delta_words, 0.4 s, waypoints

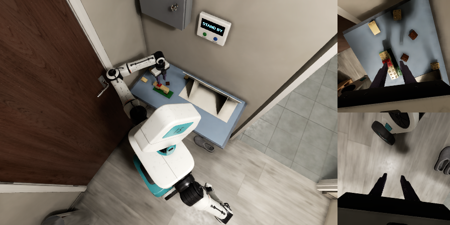R 258 1688 -13, 0 100 0, 43 0 91, 50. L -79 1156 763, 0 100 -1, 74 0 67, 44. Base. Camera 2128, -2 92 40, 100 2 0

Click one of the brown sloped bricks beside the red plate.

R right 0 L right 21 down 1 away 14 cw 16 open 5 B500500500
